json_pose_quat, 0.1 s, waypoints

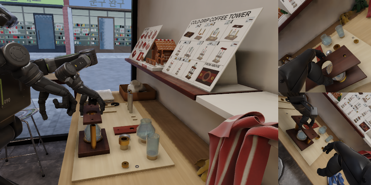R 362 -181 1033, 0 1 -100, 82 57 0, 63, tips 15 8 125, 24 85 126, 6 86 126, -10 40 66, -22 39 59. L 412 66 941, 2 -5 -100, -96 -29 0, 75, tips 15 -1 125, 24 -91 126, 6 -91 125, -10 -43 56, -22 -42 51. Base. Camera 642 -770 1281, 0 96 -27, 100 1 2
{"right": {"position": [0.362, -0.181, 1.033], "rotation": [0.002, -0.462, -0.887, -0.003], "gripper": 0.063, "thumb": [0.015, 0.008, 0.125], "index": [0.024, 0.085, 0.126], "middle": [0.006, 0.086, 0.126], "ring": [-0.010, 0.040, 0.066], "little": [-0.022, 0.039, 0.059]}, "left": {"position": [0.412, 0.066, 0.941], "rotation": [0.014, 0.801, -0.598, 0.021], "gripper": 0.075, "thumb": [0.015, -0.001, 0.125], "index": [0.024, -0.091, 0.126], "middle": [0.006, -0.091, 0.125], "ring": [-0.010, -0.043, 0.056], "little": [-0.022, -0.042, 0.051]}, "base": [0.000, 0.000, 0.000]}

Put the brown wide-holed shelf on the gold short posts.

{"right": {"rotation": [0.001, -0.458, -0.889, -0.004], "thumb": [0.015, 0.007, 0.125], "index": [0.024, 0.086, 0.126], "little": [-0.021, 0.039, 0.058]}, "left": {"position": [0.411, 0.067, 0.936], "rotation": [0.015, 0.801, -0.597, 0.028], "gripper": 0.060, "thumb": [0.015, -0.021, 0.125], "index": [0.024, -0.081, 0.126], "middle": [0.006, -0.080, 0.124]}, "base": [0.000, 0.001, 0.000]}
